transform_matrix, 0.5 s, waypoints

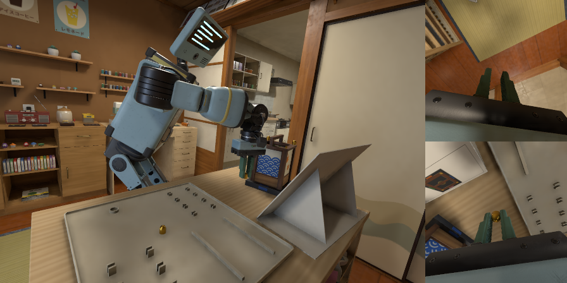R 416 -458 129, -1 0 -100, -91 -41 0, 17. L 380 434 239, 0 0 -100, -1 100 0, 20. Base. Camera 265 -1092 360, 4 98 -19, 100 -2 9
right matrix: 0.413 -0.911 -0.005 0.416 -0.911 -0.413 0.004 -0.458 -0.006 0.003 -1.000 0.129; gripper: 0.017
left matrix: -1.000 -0.008 -0.001 0.380 -0.008 1.000 0.003 0.434 0.001 0.003 -1.000 0.239; gripper: 0.020
base: 0.000 0.000 0.000

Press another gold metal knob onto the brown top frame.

right matrix: 0.391 -0.920 -0.007 0.551 -0.920 -0.391 -0.002 -0.361 -0.001 0.007 -1.000 0.227; gripper: 0.000
left matrix: -1.000 -0.008 0.000 0.380 -0.008 1.000 0.003 0.434 0.000 0.003 -1.000 0.239
